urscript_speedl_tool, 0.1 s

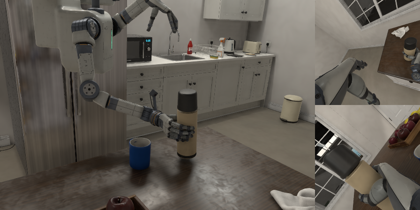R 146 390 925, 98 0 -19, -19 0 -98, 55, tips 16 13 124, 20 83 125, 4 82 125, -13 84 122, -29 87 109. L 21 62 1242, 0 100 0, -98 0 18, 96, tips 15 12 123, 21 -106 124, 4 -106 125, -13 -107 122, -28 -104 102. Camera 539, 1 32 95, 100 -4 0

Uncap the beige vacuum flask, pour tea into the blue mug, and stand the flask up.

speedl(in_tool([0.006, -0.069, -0.035, 0.22, 0.00, 0.01]), a=5) # right
rq_move(149) # right
set_thumb([0.000, 0.000, 0.000]) # right
set_index([0.000, 0.000, 0.000]) # right
set_middle([0.000, 0.000, 0.000]) # right
set_ring([0.000, 0.000, 0.000]) # right
set_little([0.000, 0.000, 0.000]) # right
speedl(in_tool([0.000, 0.000, 0.000, 0.00, 0.00, 0.00]), a=5) # left
rq_move(0) # left
set_thumb([0.000, 0.000, 0.000]) # left
set_index([0.000, 0.000, 0.000]) # left
set_middle([0.000, 0.000, 0.000]) # left
set_ring([0.000, 0.000, 0.000]) # left
set_little([0.000, 0.000, 0.000]) # left
